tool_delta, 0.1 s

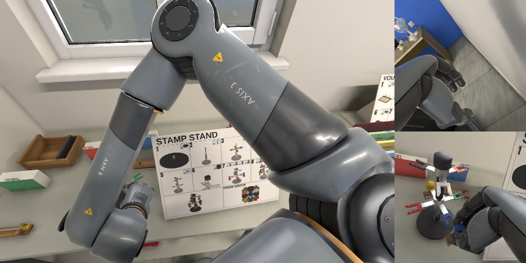R -196 509 190, -37 93 7, 20 0 98, 11, tips 17 31 123, 24 58 125, 6 60 124, -14 43 56. L -549 362 -16, 0 100 0, -8 0 100, 42, tips 16 -18 123, 26 -76 124, 6 -76 124, -13 -40 67. Base. Camera 624, 0 72 70, 100 0 0

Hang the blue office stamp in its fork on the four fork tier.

R503501500500500500489t502510497i500495498m500496499r500500500 L500500500500500500499t500500500i500499500m500500500r500500500 B500500500
